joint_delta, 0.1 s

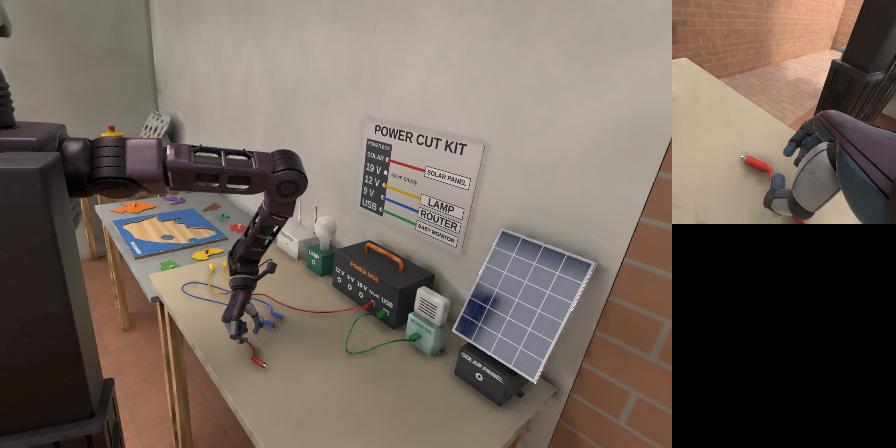R joints 51 92 -119 114 -90 66 76, 31 -399 45, -39 -35 -85, -65 76 -2, 12, tips 14 22 91, 14 57 92, 5 37 62, -9 34 56, -18 32 50. Torso joints 785. Base. Camera -704 -303 639, 87 -33 -37, -33 -94 8

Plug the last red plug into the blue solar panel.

R493487495489538480509501t500500500m500499499r500500500l500500500 B500500500
